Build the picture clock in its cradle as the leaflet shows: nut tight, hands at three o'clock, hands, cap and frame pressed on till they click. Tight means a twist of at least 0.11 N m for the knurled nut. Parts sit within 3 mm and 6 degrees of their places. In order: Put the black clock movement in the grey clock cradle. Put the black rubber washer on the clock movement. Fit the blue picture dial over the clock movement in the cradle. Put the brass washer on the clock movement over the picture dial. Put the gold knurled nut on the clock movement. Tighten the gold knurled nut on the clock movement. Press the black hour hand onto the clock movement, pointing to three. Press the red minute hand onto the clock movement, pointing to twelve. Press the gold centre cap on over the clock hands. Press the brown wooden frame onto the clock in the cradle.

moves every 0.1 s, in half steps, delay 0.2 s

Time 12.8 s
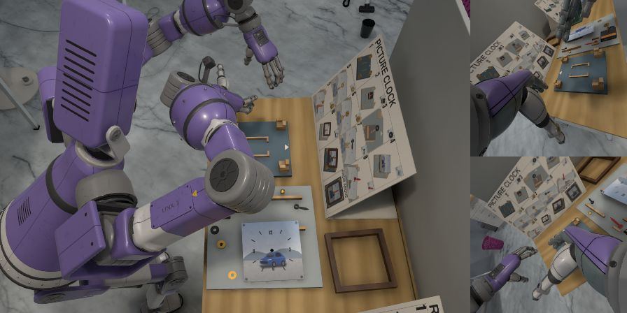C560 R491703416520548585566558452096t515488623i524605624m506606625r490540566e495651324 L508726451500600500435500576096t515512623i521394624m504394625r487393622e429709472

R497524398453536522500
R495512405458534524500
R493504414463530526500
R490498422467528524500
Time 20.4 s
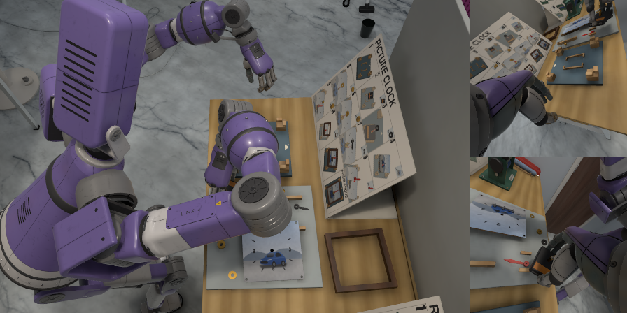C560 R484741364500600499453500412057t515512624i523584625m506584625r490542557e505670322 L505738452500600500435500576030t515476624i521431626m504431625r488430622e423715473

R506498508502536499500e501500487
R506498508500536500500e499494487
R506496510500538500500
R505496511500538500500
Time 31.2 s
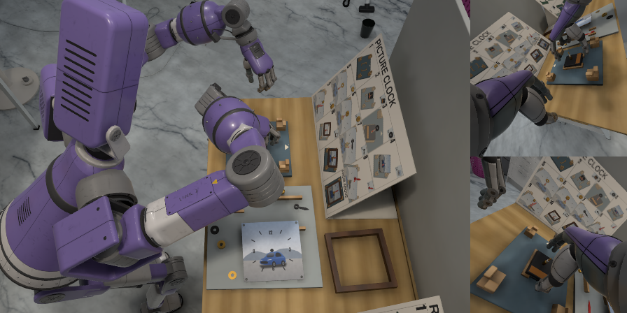C560 R504743404502600499600498502079t515500624i524594626m506593626r490540566e502670337 L505738452500600500435500576030t515476624i521431626m504431625r488430622e423715473

R500494500
R500500500
hold
Rm500499499
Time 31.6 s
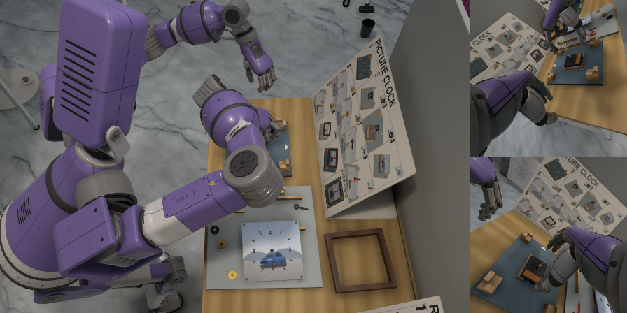C560 R504735404502600499600498502079t515500624i524594626m506593626r490540566e501667335 L505738452500600500435500576030t515476624i521431626m504431625r488430622e423715473

Rt500497500i498504500m499487497
Rt500493500i495508499m499464482
Rt500490499i494510498m500457464
Rt500491499i493508498m501466458
Rm501485470
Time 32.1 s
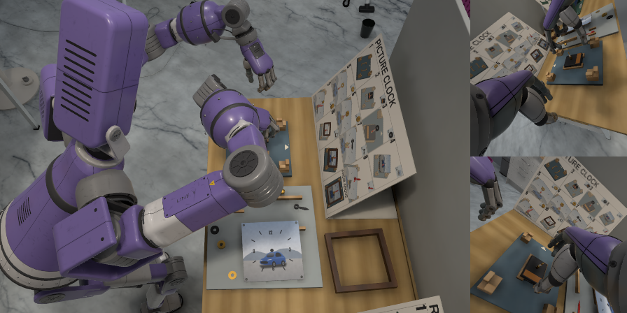C560 R504735404502600499600498502073t515495624i521599625m505567615r490540566e501667335 L505738452500600500435500576030t515476624i521431626m504431625r488430622e423715473

Rm501496487
Rm500499494
Rm500500496
hold
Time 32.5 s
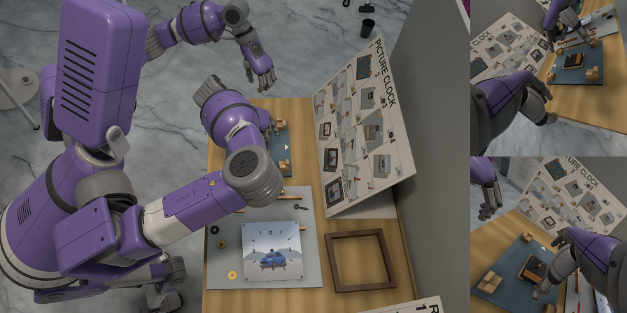C560 R504735404502600499600498502072t515488623i515606623m506544578r490540566e501667335 L505738452500600500435500576030t515476624i521431626m504431625r488430622e423715473

Rm500500498
hold
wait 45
R499486498500492500500t500504501i500490502
R498474494500482500500t500510501i500484501
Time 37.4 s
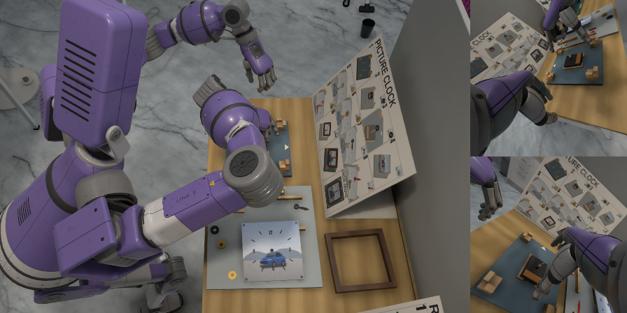C560 R504735404502600499600498502072t515488623i515606624m506543574r490540566e501667335 L505738452500600500435500576030t515476624i521431626m504431625r488430622e423715473

R494478490502474499500t500511501i500484497
R491490484500468500500t500511500i500488491e504486457
R491498484500464500500t500510495i501488483
R492500486500464500500t500512488i501489486
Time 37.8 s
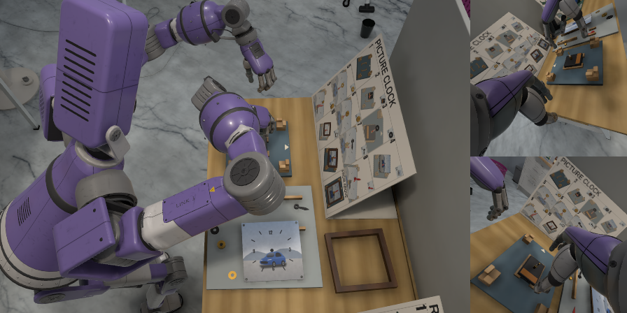C560 R503732402503600500598497517053t515498624i515588623m506543574r490540566e502665330 L505738452500600500435500576030t515476624i521431626m504431625r488430622e423715473

R495502487500462500500t500512483i501490492
R495502487500462500500t501510486i501497498
R492504486500464500500t500506495
R492506486500464500500t500504500i501494498m500500499r500500499
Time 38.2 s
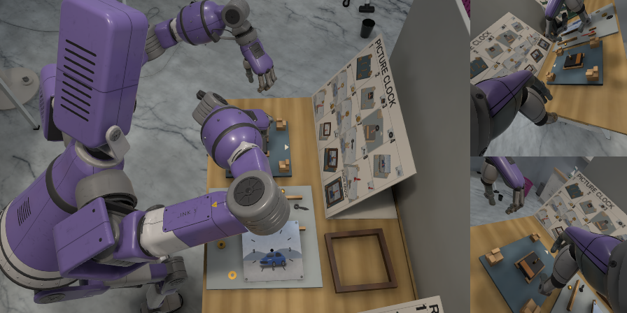C560 R502732399503600500590497544031t516513611i516574608m506543574r490540566e503665320 L505738452500600500435500576030t515476624i521431626m504431625r488430622e423715473

R491506484501462502500t500503499i500498500m501500500r500501500e503510449
R491506482501462502500i500499500m500500499e499506451
R490506480500462500500t501509496i501494498m500500498r500500498e500514452
R492508480500464500500t500500499i500500501m500500501r500499500e500518452
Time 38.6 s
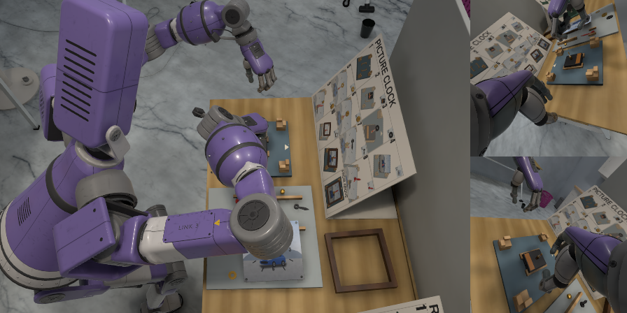C560 R500733396503600501574497567023t516519607i517571607m507543574r490540565e505668310 L505738452500600500435500576030t515476624i521431626m504431625r488430622e423715473

R490508476501464502500t500503499i500497499m500500499r500500499e496512448
R489508474501462502500t500498501i499505501m500500502r500500502e493510447
R489506472500464500500t500499501r500500501e493514451
R488508470500464500500m500500501
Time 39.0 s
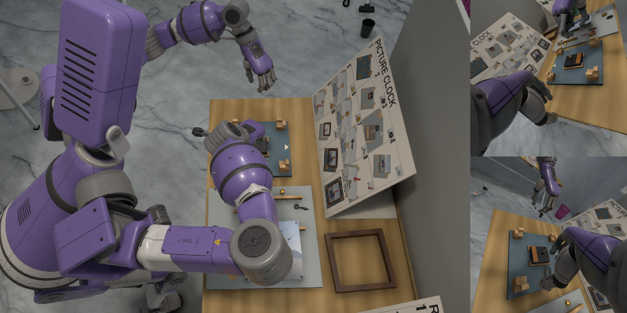C560 R498734391502600502553497585019t516523605i517569607m506543573r490540565e504670299 L505738452500600500435500576030t515476624i521431626m504431625r488430622e423715473

R489508468500462500500i500501501
R488508466498462501500
R487508462498464501500
R486508460500464500500
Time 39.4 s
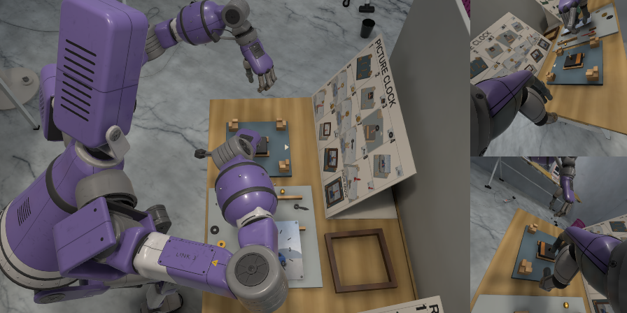C560 R495736385502600502527497596022t516522606i517573607m506543574r490540566e502674289 L505738452500600500435500576030t515476624i521431626m504431625r488430622e423715473

R484508457498462501500
R484508455498462501500
R485508452498462501500
R483508449498462501500
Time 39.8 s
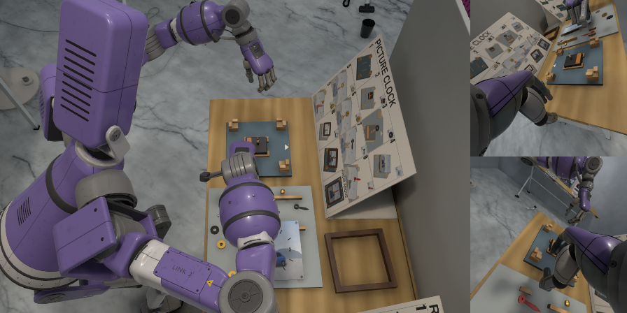C560 R492738376501600502500498600022t516521606i517573608m506543574r490540566e499677279 L505738452500600500435500576030t515476624i521431626m504431625r488430622e423715473

R482508447498462501500e478518462
R482508445498462501500
R484510446498462501500
R484510446498462501500
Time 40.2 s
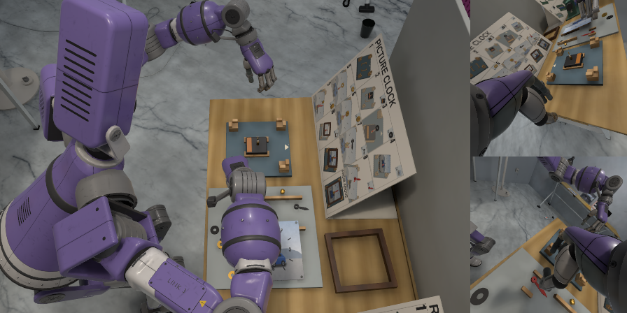C560 R488739365501600502473498596022t516521606i517573608m506543574r490540566e495682269 L505738452500600500435500576030t515476624i521431626m504431625r488430622e423715473

R486510450498462501500
R485508454498462501500
R486508456497462499500
R488510460497462499500
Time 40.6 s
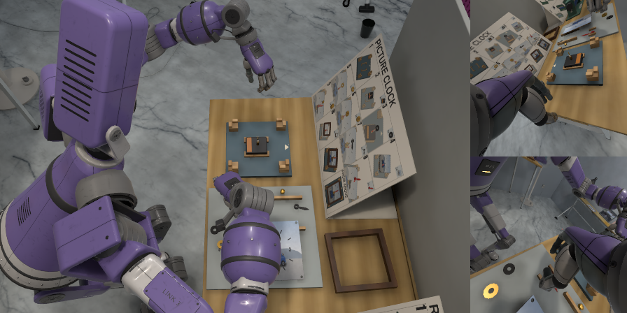C560 R485741353500600502447499585022t516521606i517573608m506543574r490540566e490687262 L505738452500600500435500576030t515476624i521431626m504431625r488430622e423715473

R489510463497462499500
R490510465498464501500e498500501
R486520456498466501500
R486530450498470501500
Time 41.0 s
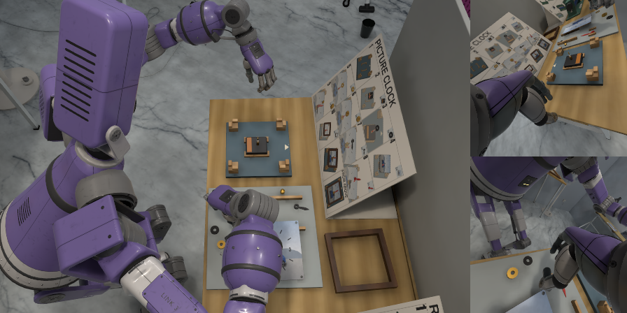C560 R482743345500600501426500567022t516521606i517573608m506543574r490540566e488689259 L505738452500600500435500576030t515476624i521431626m504431625r488430622e423715473

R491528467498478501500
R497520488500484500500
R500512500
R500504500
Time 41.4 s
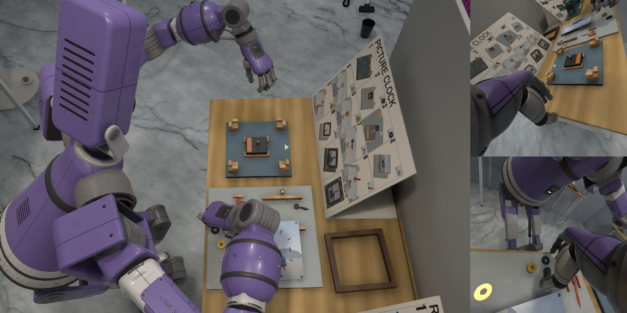C560 R480748337500600501414499551022t516521606i517573608m506543574r490540566e486691257 L505738452500600500435500576030t515476624i521431626m504431625r488430622e423714473

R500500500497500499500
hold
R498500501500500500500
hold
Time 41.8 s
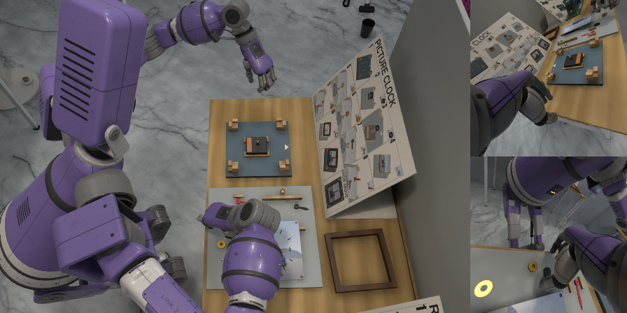C560 R480749337500600500413500549022t516521606i517573608m506543574r490540566e486691258 L505738452500600500435500576030t515476624i521431626m504431625r488430622e423714473

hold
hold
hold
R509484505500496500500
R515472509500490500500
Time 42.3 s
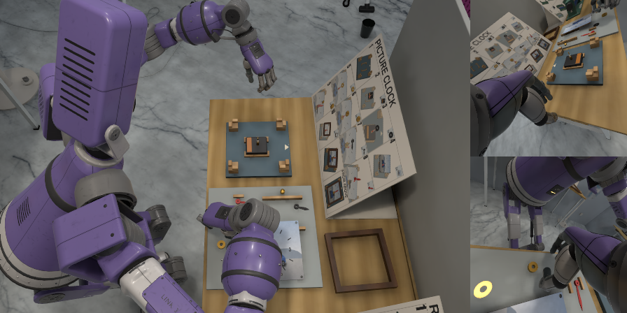C560 R480749337500600500413500549022t516521606i517573608m506543574r490540566e486691258 L505738452500600500435500576030t515476624i521431626m504431625r488430622e423714473

R515478511500480500500
R515490511500472500500e531486535
R518498512500468500500e534488540
R522498512500466500500e533490545
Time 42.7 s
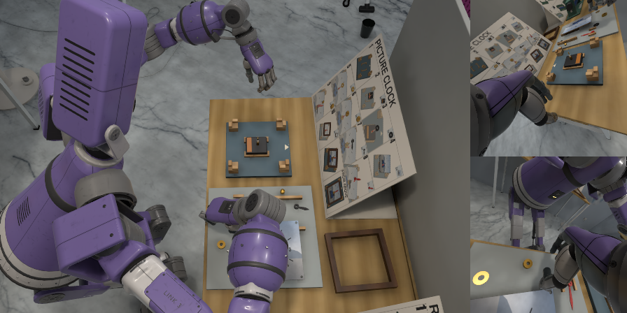C560 R482745339500600500408500539022t516521606i517573608m506543574r490540566e489690261 L505738452500600500435500576030t515476624i521431626m504431625r488430622e423714473

R523500514500466500500e532492547
R524502516500464500500
R523502514499466498500
R521502515499466498500
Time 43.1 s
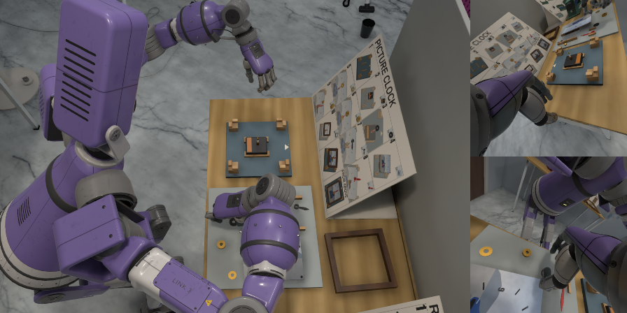C560 R487745342499600500401499514022t516521606i517573608m506543574r490540566e496687270 L505738452500600500435500576030t515476624i521431626m504431625r488430622e423715473

R519504514500468500500
R517508510500472500500
R515516509499478498500
R512522508499486498500e511500526
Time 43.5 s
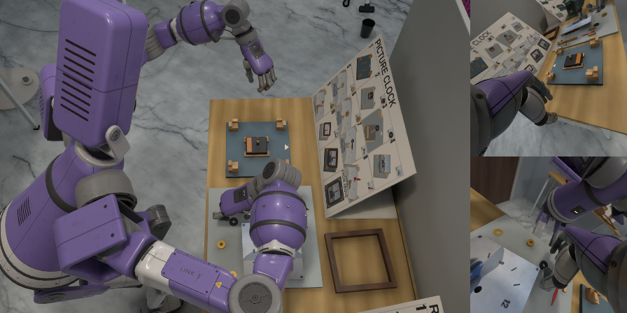C560 R491746345499600500401500490022t516521606i517573608m506543574r490540566e502687280 L505738452500600500435500576030t515476624i521431626m504431625r488430622e423715473

R507518506
hold
R499500498500500500500
hold
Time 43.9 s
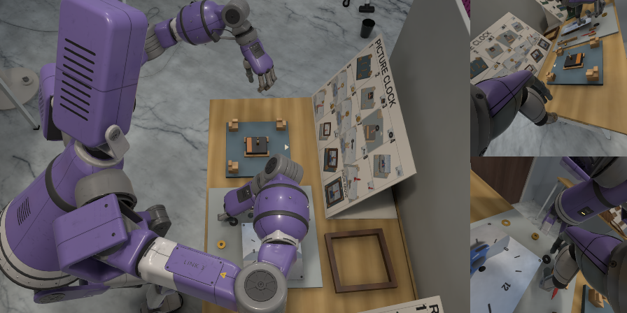C560 R494749346500600500402500481022t516521606i517573608m506543574r490540566e504688285 L505738452500600500435500576030t515476624i521431626m504431625r488430622e423714473

R500500500
hold
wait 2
R488510503t501503500i500498500
R476520505t500504499i500496499m500500499r500500499
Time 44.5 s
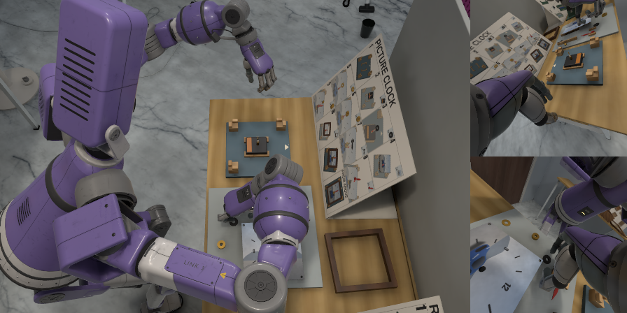C560 R493749346500600500402500481022t516521606i517573608m506543574r490540566e504688285 L505738452500600500435500576030t515476624i521431626m504431625r488430622e423714473

R476526504t500502500i500498500m499500500r500500501
R482528503t500501499i500497499m499500500r500501500
R490526502t501506498i501493497m500500498r500501498
R497520499t500501500i500499500m501500500r499500500
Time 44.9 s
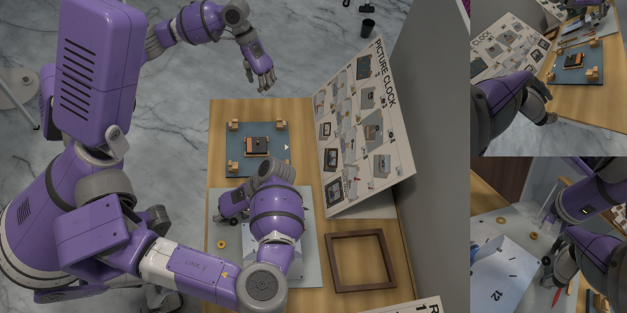C560 R489754347500600500402500481017t517524606i517570607m506543574r490540566e504689285 L505738452500600500435500576030t515476624i521431626m504431625r488430622e423714473

Rt500503500i500496500m501500499r500500499
R500502500t500498502i499502502m500500502r500499501
Rt500499501
Ri499503501
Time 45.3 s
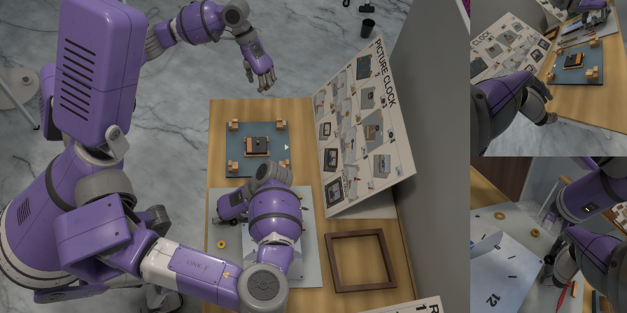C560 R488757347500600500402500481012t517527606i518566607m507543573r490541565e504692286 L505738452500600500435500576030t515476624i521431626m504431625r488430622e423714473

Rt500502500i500498501
R500502500t501505500i501496501
hold
Ri500495500
Rt500499500i499500500
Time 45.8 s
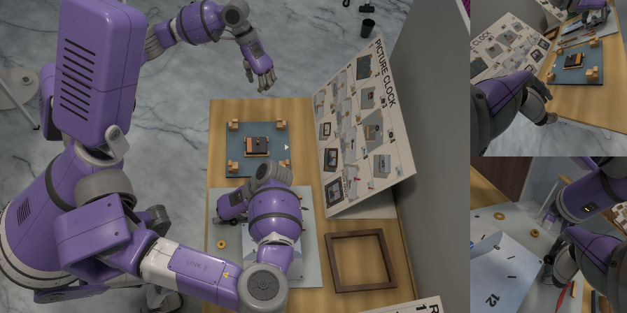C560 R488757347500600500402500481009t517529606i518564608m506543574r490540566e504692286 L505738452500600500435500576030t515476624i521431626m504431625r488430622e423714473

Rt500500499i500498499m500500499
Rt500502498i501497498m500500497r500500497
Rt500503499i501496499
Rm500500497r500500497
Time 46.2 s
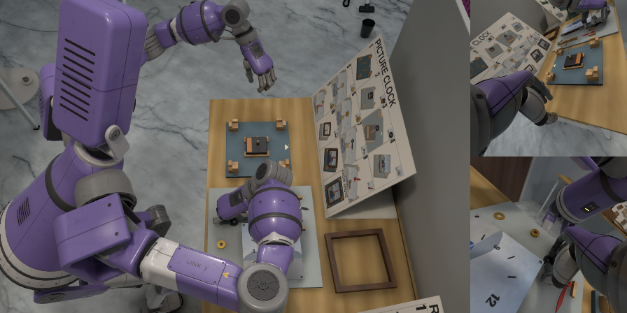C560 R488757347500600500402500481009t518530606i518563607m506543574r490540566e504692286 L505738452500600500435500576030t515476624i521431626m504431625r488430622e423714473

R500500500m500500497r500500497
R500490500m500500497
R501478502500504500500m500500497r500500497
R504462516500510500500t500504498i500495498m500500497r500501497
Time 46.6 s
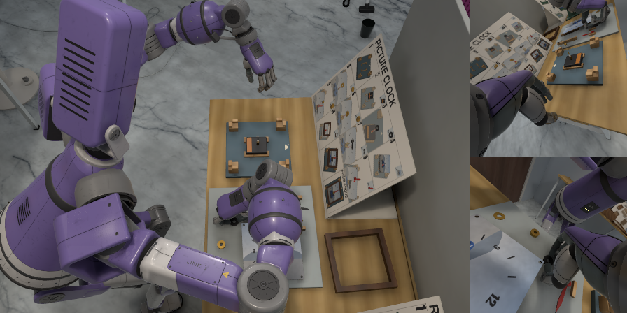C560 R488757347500600500402500481008t518530606i518563608m506543570r490540561e504692286 L505738452500600500435500576030t515476624i521431626m504431625r488430622e423714473

R510456530500514500500e504474516
R512462540498520501500m500500497
R512476540498528501500m500501498r500501499
R512486534500534500500
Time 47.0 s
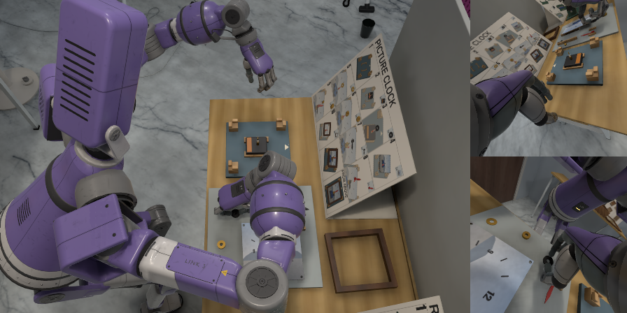C560 R490749351500600500401500489008t518530607i518563608m506543566r490541558e505688287 L505738452500600500435500576030t515476624i521431626m504431625r488430622e423715473

R509490527502536499500
R508492525502536499500
R508492525501538502500e497494493
R509492527501538502500e496488491
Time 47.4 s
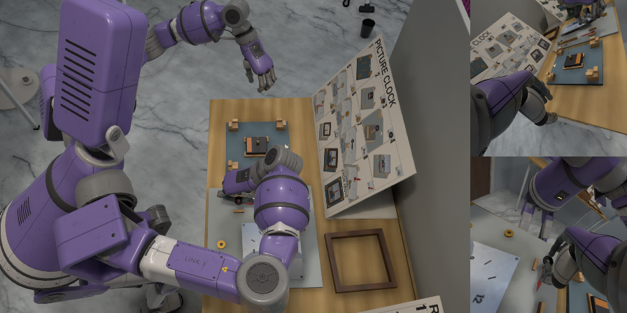C560 R492746358500600500401500514009t518530607i518563608m506544565r490542557e505687288 L505738452500600500435500576030t515476624i521431626m504431625r488430622e423715473

R510492529502538499500
R510492530502536499500
R510492530500536500500
R509492533500538500500
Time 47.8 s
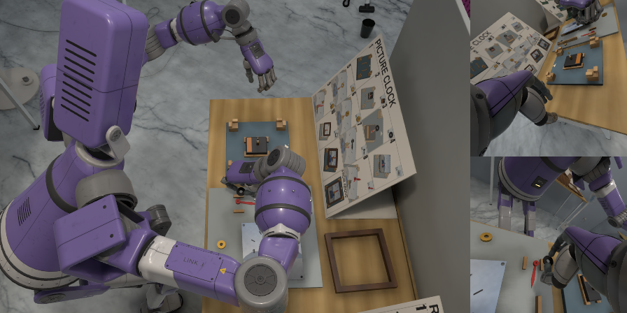C560 R494744364500600500409500541009t518530607i518563608m506544565r490542557e504685287 L505738452500600500435500576030t515476624i521431626m504431625r488430622e423715473

R510492535500538500500
R511492537502536499500
R511492539502536499500e499480509
R511490537500536500500e499476509
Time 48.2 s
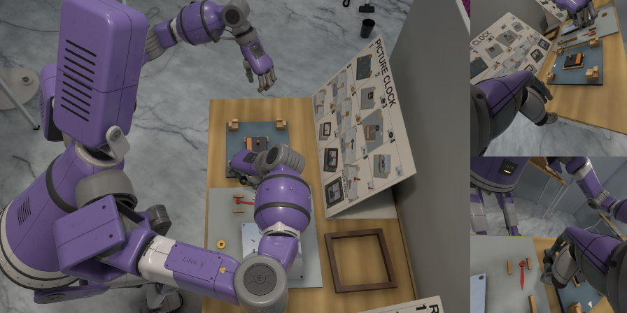C560 R496742372499600500424500565009t518530607i518563608m506544565r490542557e504684287 L505738452500600500435500576030t515476624i521431626m504431625r488430622e423715473

R511488539500538500500
R511490539502538499500
R511494537502538499500
R510494535502536499500
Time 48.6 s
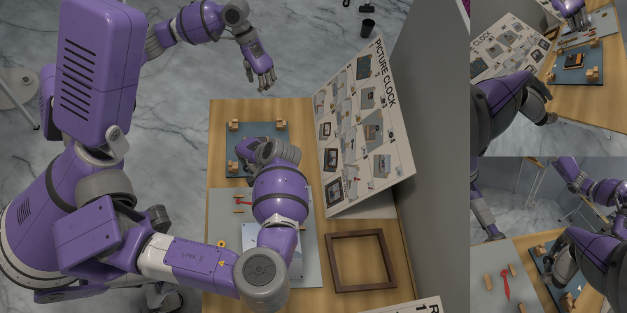C560 R499740380499600500445500583009t518530607i518563608m506544565r490542557e504680290 L505738452500600500435500576030t515476624i521431626m504431625r488430622e423714473

R509492533502536499500e496466517
R508494529500538500500
R508494529500538500500
R510494529500538500500e496472521
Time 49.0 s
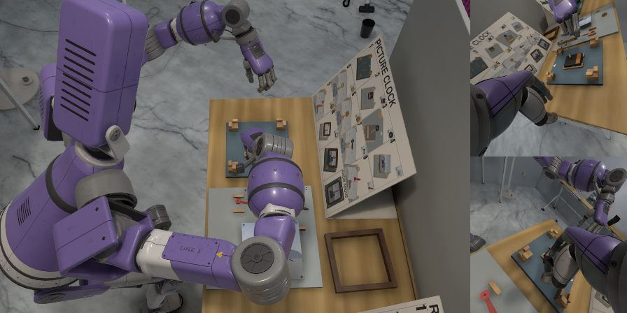C560 R501739387500600500469500595009t518530607i518563608m506544565r490542557e504675293 L505738452500600500435500576030t515476624i521431626m504431625r488430622e423715473

R509494527500536500500e496474521
R508496525500536500500e496478523
R507496523501536497500e498484520
R506498519499534498500e501492517
